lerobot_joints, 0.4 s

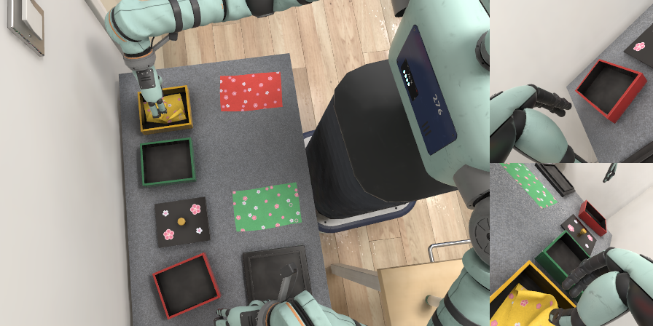R joints 50 28 -8 71 105 -115 -27, 571 -196 92, 0 0 -100, 10 99 0, 26, tips 12 20 105, 18 58 105, 3 59 105. L joints 24 47 -7 123 69 -108 69, 484 289 134, -1 0 -100, -100 0 1, 81, tips 13 10 103, 18 -89 104, 3 -90 105. Torso joints 211. Base. Camera 440 169 918, -3 -21 -98, -97 23 -2
{"right_j1.pos": 50.3, "right_j2.pos": 28.2, "right_j3.pos": -7.7, "right_j4.pos": 70.7, "right_j5.pos": 105.0, "right_j6.pos": -114.9, "right_j7.pos": -26.9, "right_grip.pos": 32, "right_thumb_x.pos": 12.3, "right_thumb_y.pos": 20.3, "right_thumb_z.pos": 104.6, "right_index_x.pos": 17.6, "right_index_y.pos": 58.4, "right_index_z.pos": 105.1, "right_middle_x.pos": 3.2, "right_middle_y.pos": 58.7, "right_middle_z.pos": 105.4, "left_j1.pos": 24.0, "left_j2.pos": 47.1, "left_j3.pos": -7.3, "left_j4.pos": 123.1, "left_j5.pos": 69.2, "left_j6.pos": -107.8, "left_j7.pos": 68.6, "left_grip.pos": 100, "left_thumb_x.pos": 12.7, "left_thumb_y.pos": 10.3, "left_thumb_z.pos": 103.3, "left_index_x.pos": 17.8, "left_index_y.pos": -89.0, "left_index_z.pos": 104.3, "left_middle_x.pos": 3.4, "left_middle_y.pos": -89.5, "left_middle_z.pos": 105.2, "t1.pos": 211.3, "forward.pos": 0.0, "left.pos": 0.0, "turn_left.pos": 0.0}

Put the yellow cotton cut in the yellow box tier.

{"right_j1.pos": 50.8, "right_j2.pos": 28.8, "right_j3.pos": -8.1, "right_j4.pos": 70.0, "right_j5.pos": 105.6, "right_j6.pos": -115.9, "right_j7.pos": -26.4, "right_grip.pos": 40, "right_thumb_x.pos": 12.3, "right_thumb_y.pos": 17.3, "right_thumb_z.pos": 104.6, "right_index_x.pos": 17.6, "right_index_y.pos": 60.4, "right_index_z.pos": 105.1, "right_middle_x.pos": 3.2, "right_middle_y.pos": 60.7, "right_middle_z.pos": 105.4, "left_j1.pos": 24.0, "left_j2.pos": 47.1, "left_j3.pos": -7.3, "left_j4.pos": 123.1, "left_j5.pos": 69.2, "left_j6.pos": -107.7, "left_j7.pos": 68.6, "left_grip.pos": 100, "left_thumb_x.pos": 12.7, "left_thumb_y.pos": 10.3, "left_thumb_z.pos": 103.3, "left_index_x.pos": 17.8, "left_index_y.pos": -89.0, "left_index_z.pos": 104.3, "left_middle_x.pos": 3.4, "left_middle_y.pos": -89.5, "left_middle_z.pos": 105.2, "t1.pos": 211.3, "forward.pos": 0.1, "left.pos": 0.1, "turn_left.pos": 0.0}
